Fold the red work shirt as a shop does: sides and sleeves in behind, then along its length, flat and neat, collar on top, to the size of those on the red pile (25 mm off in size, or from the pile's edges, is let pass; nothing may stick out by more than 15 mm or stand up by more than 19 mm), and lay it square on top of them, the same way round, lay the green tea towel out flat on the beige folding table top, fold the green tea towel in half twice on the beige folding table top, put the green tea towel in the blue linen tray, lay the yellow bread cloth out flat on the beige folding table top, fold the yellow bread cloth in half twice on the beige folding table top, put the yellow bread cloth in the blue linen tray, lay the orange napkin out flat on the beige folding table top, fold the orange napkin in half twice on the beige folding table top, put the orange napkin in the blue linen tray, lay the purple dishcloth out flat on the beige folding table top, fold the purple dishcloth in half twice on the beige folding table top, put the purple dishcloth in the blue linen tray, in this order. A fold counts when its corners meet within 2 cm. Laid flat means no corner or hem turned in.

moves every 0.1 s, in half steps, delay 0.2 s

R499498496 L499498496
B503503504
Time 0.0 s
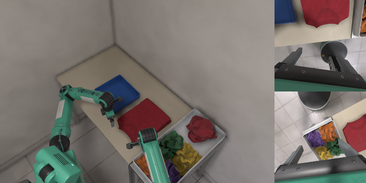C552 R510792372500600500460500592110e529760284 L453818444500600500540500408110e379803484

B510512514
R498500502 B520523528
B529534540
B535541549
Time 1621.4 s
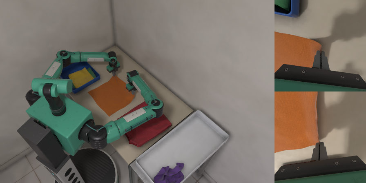C552 R488867534500600500580500560001e526797450 L446867584500600500576500565002e358793559

R473460477500494500500 L473460479
R470464476500494500500 L470464476
R468468476500494500500 L468466474
R466472474500494500500 L466472472
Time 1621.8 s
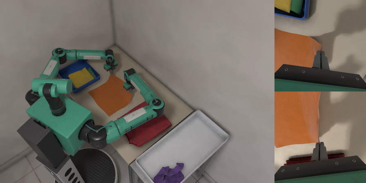C552 R483859530500600500578500563001e527793449 L441859581500600500576500565002e352789561

R464474473 L464476473
R464478471500496500500 L464478471
R468482472 L466482472
R470486476498496500500 L470486476
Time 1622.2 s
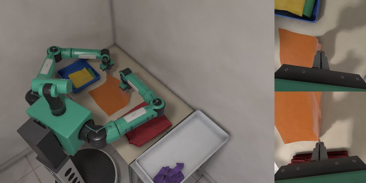C552 R476853525500600500575500566001e528790448 L434853575500600500576500565002e344785561

R479490483 L479490483
R486494490500498500500 L488494489e492492499
Re498494502 L495496493
R497498496
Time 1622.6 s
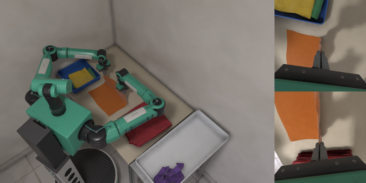C552 R471851521500600499574501567001e528789447 L429851571500600500576500565002e337783562

hold
hold
hold
hold
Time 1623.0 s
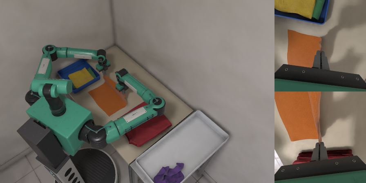C552 R471850521500600499574501567001e528788447 L428851571500600500576500565002e337782562

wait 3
R495500495 L495500497
R491502491 L491502491
R484504484500498500500 L482504486
R477506479500496500500 L477506479
R472510474500496500500 L470510474
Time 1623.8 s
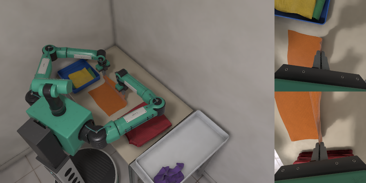C552 R470851520500600500574500567001e528788447 L427851570500600500576500565002e335782562

R468514470500496500500 L466514470
R466518470500496500500 L466518470500502500500
R466520470500496500500 L466522470
R468524472500496500500 L468524472
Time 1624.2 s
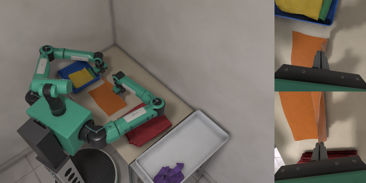C552 R464854514500600499572501569001e527790448 L421854565500600500576500565002e328784561

R468526472500496500500 L468526474
R470528476 L470526476500502500500
R470530476500498500500 L470530474
R470532474500496500500 L470532474500502500500
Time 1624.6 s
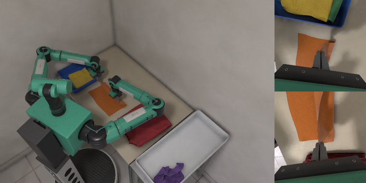C552 R457859509500600499570500571001e526793449 L414859560500600500577500564002e322786561

R470530474500496500500 L472530474
R472530475500496500500 L472530475500502500500
R472532475500496500500 L472532475500502500500e484510498
R474532475500496500500 L472532475
